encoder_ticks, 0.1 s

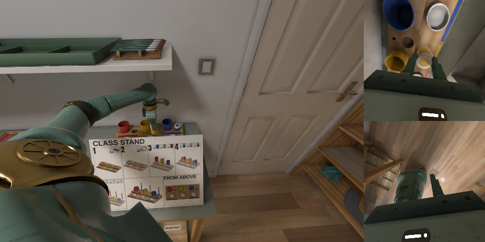R joints 40 59 -49 127 102 -119 97, 360 -271 143, 5 0 -100, 0 -100 0, 30. L joints 48 68 -47 73 106 -101 -9, 443 556 127, 0 0 -100, -64 -77 0, 37. Torso joints 381. Base. Head 41 39. Camera 115 56 629, 58 51 -63, 66 -75 0
2505,2715,1489,3496,3207,696,3149,30,2591,2823,1516,2878,3258,901,1943,37,381,0,0,2048,2519,2493

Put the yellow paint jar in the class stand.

2504,2716,1489,3497,3207,697,3148,30,2619,2773,1522,2773,3227,901,1879,31,381,0,0,2048,2518,2493
